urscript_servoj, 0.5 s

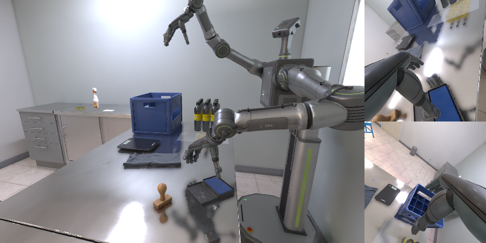R joints 117 -3 40 10 -114 35, 696 140 612, 0 0 -100, 100 0 0, 114, tips 18 -13 147, 25 124 148, 5 125 149, -15 125 145, -33 123 122. L joints -11 81 98 108 -53 -51, 457 607 55, 0 0 -100, -72 69 0, 114, tips 18 21 142, 25 -133 143, 5 -133 144, -15 -134 140, -33 -131 117. Torso joints 786. Camera 386 1270 426, 23 -94 -25, -97 -24 -1
servoj([2.0414, -0.0503, 0.6919, 0.1724, -1.9893, 0.6036]) # right
rq_move(0) # right
set_thumb([0.018, -0.013, 0.147]) # right
set_index([0.025, 0.124, 0.148]) # right
set_middle([0.005, 0.125, 0.149]) # right
set_ring([-0.015, 0.125, 0.145]) # right
set_little([-0.033, 0.123, 0.122]) # right
servoj([-0.1975, 1.4134, 1.7106, 1.8843, -0.9316, -0.8867]) # left
rq_move(0) # left
set_thumb([0.018, 0.021, 0.142]) # left
set_index([0.025, -0.133, 0.143]) # left
set_middle([0.005, -0.133, 0.144]) # left
set_ring([-0.015, -0.134, 0.140]) # left
set_little([-0.033, -0.131, 0.117]) # left
set_torso([0.786])

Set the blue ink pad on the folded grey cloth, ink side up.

servoj([2.0410, -0.0503, 0.6932, 0.1721, -1.9903, 0.6036]) # right
servoj([-0.2877, 1.4680, 1.6365, 2.0606, -0.9283, -1.1217]) # left
set_thumb([0.018, 0.022, 0.142]) # left
set_index([0.025, -0.134, 0.143]) # left
set_middle([0.005, -0.132, 0.144]) # left
set_little([-0.033, -0.132, 0.116]) # left
